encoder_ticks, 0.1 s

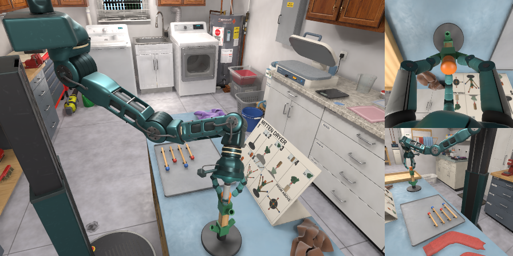R joints 49 54 57 -41 -103 -106, 394 -468 244, 1 0 -100, 71 71 1, 41, tips 0 -29 152, 25 14 153, -25 14 153. Torso joints 806. Base. Camera 7 -872 834, 45 73 -52, 85 -52 1
2608,2658,2693,1586,878,839,41,0,-29,152,25,14,153,-25,14,153,806,0,0,2048

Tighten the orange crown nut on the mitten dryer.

2622,2584,2849,1680,992,551,41,0,-29,152,25,14,153,-25,14,153,806,0,0,2048
